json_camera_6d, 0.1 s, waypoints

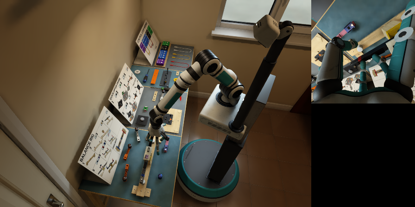R 2 233 1414, -1 65 76, -98 -16 12, 54, tips 0 -35 146, 113 -37 129, 21 28 146, -21 28 146, -113 -37 129. Base. Camera 1378, 1 -65 -76
{"arm": {"position": [0.002, 0.233, 1.414], "rotation": [-0.199, 0.742, -0.640, -0.980, -0.156, 0.123], "gripper": 0.054, "thumb": [0.000, -0.035, 0.146], "index": [0.113, -0.037, 0.129], "middle": [0.021, 0.028, 0.146], "ring": [-0.021, 0.028, 0.146], "little": [-0.113, -0.037, 0.129]}, "base": [0.000, 0.000, 0.000]}

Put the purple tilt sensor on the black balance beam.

{"arm": {"position": [0.002, 0.248, 1.432], "rotation": [-0.198, 0.742, -0.641, -0.980, -0.157, 0.122], "gripper": 0.055, "thumb": [0.000, -0.035, 0.146], "index": [0.113, -0.037, 0.130], "middle": [0.021, 0.028, 0.147], "ring": [-0.021, 0.029, 0.146], "little": [-0.113, -0.037, 0.129]}, "base": [0.000, 0.000, 0.000]}
